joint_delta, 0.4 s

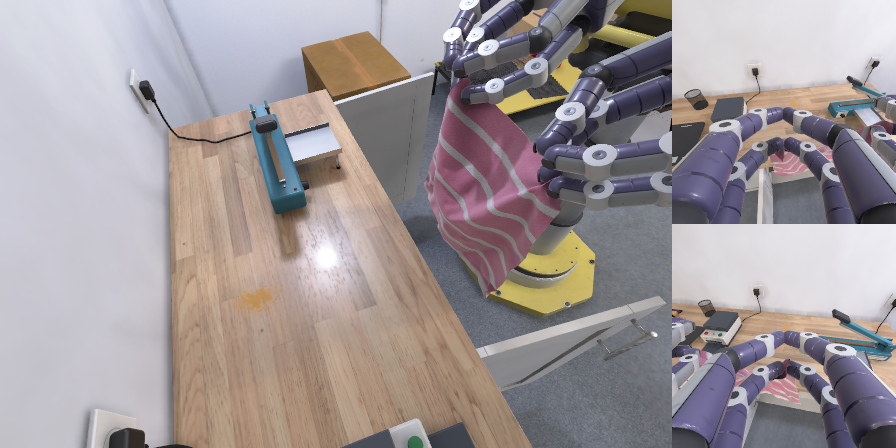R joints 134 21 -107 121 -114 90 20, 721 -108 1197, 87 -18 -47, -20 -98 0, 0, tips 30 -8 235, 29 10 236, -29 12 236, -29 -11 236. L joints 115 43 -94 117 -118 51 -31, 798 78 1196, 75 -47 -47, -53 -85 0, 0, tips 29 7 235, 29 -11 235, -29 -12 235, -29 12 235. Torso joints 531. Camera 1152 144 1469, -34 -51 -79, -76 64 -8

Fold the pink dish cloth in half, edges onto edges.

R500500500500500500500500t500531483i500454474m500455474r500544475 Lt500472484i500542476m500543476r500457476
